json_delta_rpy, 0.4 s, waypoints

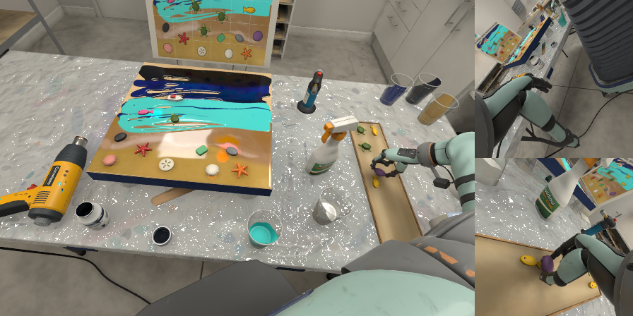R 248 -601 36, -1 0 -100, 90 43 -1, 19, tips 12 17 104, 13 60 106, 6 36 57. L 270 517 101, -7 -3 -100, -41 91 0, 81, tips 13 16 100, 18 -95 101, 3 -95 102. Base. Head -25 50. Camera 116 -32 611, 49 -27 -83, -42 -91 5

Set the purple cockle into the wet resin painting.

{"right": {"position": {"x": 57.6, "y": -34.6, "z": 125.1}, "rotation": {"roll": -2.5, "pitch": -2.1, "yaw": -9.8}, "grip": 0.04, "thumb": {"thumb_x": 0.7, "thumb_y": 5.2, "thumb_z": -0.7}, "index": {"index_x": 0.5, "index_y": -5.3, "index_z": -0.8}, "middle": {"middle_x": 0.0, "middle_y": 0.0, "middle_z": -0.1}}, "left": {"position": {"x": -0.1, "y": 0.1, "z": 0.0}, "thumb": {"thumb_x": -0.3, "thumb_y": 0.5, "thumb_z": -0.2}, "index": {"index_x": 0.3, "index_y": 0.1, "index_z": 0.3}}, "base": {"forward": 0.0, "left": 0.1, "turn_left": 0.0}, "head": {"pan": 0.1, "tilt": -0.1}}
